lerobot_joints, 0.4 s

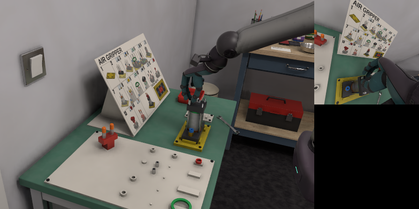R joints -56 13 -57 112 -19 32 50, 513 -17 159, -1 1 -100, 83 -56 -1, 14, tips 15 32 124, 24 61 126, 6 61 126, -10 40 66, -21 39 59. Torso joints 634. Base. Camera 344 881 588, 27 -85 -46, -94 -33 6
{"j1.pos": -55.6, "j2.pos": 13.1, "j3.pos": -56.7, "j4.pos": 111.8, "j5.pos": -18.6, "j6.pos": 32.1, "j7.pos": 50.0, "grip.pos": 14, "thumb_x.pos": 15.5, "thumb_y.pos": 32.2, "thumb_z.pos": 124.5, "index_x.pos": 23.9, "index_y.pos": 61.0, "index_z.pos": 125.8, "middle_x.pos": 5.8, "middle_y.pos": 60.9, "middle_z.pos": 125.5, "ring_x.pos": -9.7, "ring_y.pos": 40.2, "ring_z.pos": 65.8, "little_x.pos": -21.5, "little_y.pos": 39.3, "little_z.pos": 59.1, "t1.pos": 633.8, "forward.pos": 0.0, "left.pos": 0.0, "turn_left.pos": 0.0}

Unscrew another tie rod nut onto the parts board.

{"j1.pos": -60.3, "j2.pos": 18.4, "j3.pos": -60.9, "j4.pos": 110.3, "j5.pos": -19.4, "j6.pos": 36.4, "j7.pos": 62.7, "grip.pos": 14, "thumb_x.pos": 15.8, "thumb_y.pos": 32.5, "thumb_z.pos": 124.5, "index_x.pos": 23.9, "index_y.pos": 61.0, "index_z.pos": 125.8, "middle_x.pos": 5.8, "middle_y.pos": 61.6, "middle_z.pos": 125.1, "ring_x.pos": -9.7, "ring_y.pos": 40.2, "ring_z.pos": 65.7, "little_x.pos": -21.0, "little_y.pos": 39.4, "little_z.pos": 59.2, "t1.pos": 634.0, "forward.pos": 0.0, "left.pos": 0.0, "turn_left.pos": 0.0}
